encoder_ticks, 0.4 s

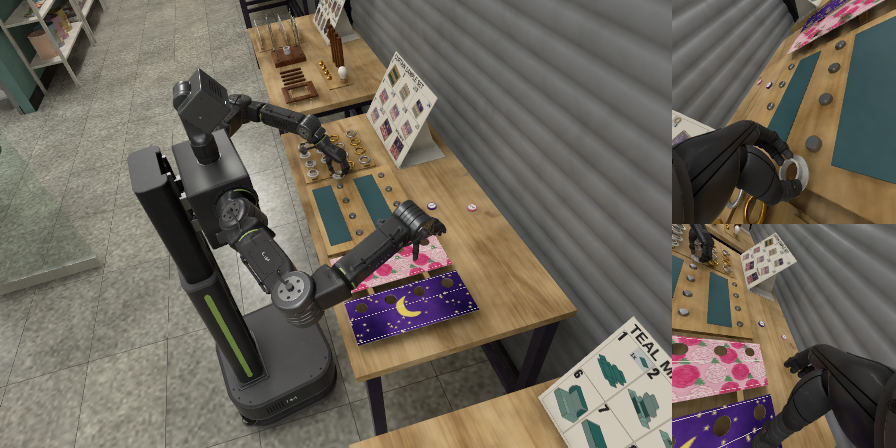R joints 114 88 -103 99 107 -67 -24, 469 -421 197, 0 0 -100, 82 57 0, 81, tips 13 -10 103, 18 89 104, 3 89 105, -11 90 102, -24 88 86. L joints 66 63 -80 118 70 -48 9, 471 171 31, -1 0 -100, -67 74 0, 25, tips 13 -20 104, 20 -56 105, 5 -57 105, -9 -36 48, -18 -34 44. Torso joints 681. Base. Camera 46 -1091 1065, 21 69 -70, 91 -40 -13
3348,3048,880,3180,3270,1285,1773,81,13,-10,103,18,89,104,3,89,105,-11,90,102,-24,88,86,2800,2764,1135,3386,2842,1500,2150,25,13,-20,104,20,-56,105,5,-57,105,-9,-36,48,-18,-34,44,681,0,0,2048

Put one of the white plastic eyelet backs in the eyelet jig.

3349,3048,880,3180,3270,1284,1773,81,13,-10,103,18,89,104,3,89,105,-11,90,102,-24,88,86,2792,2702,1125,3453,2667,1433,2403,15,13,-25,103,19,-54,105,5,-54,104,-9,-35,49,-18,-34,44,680,0,0,2048
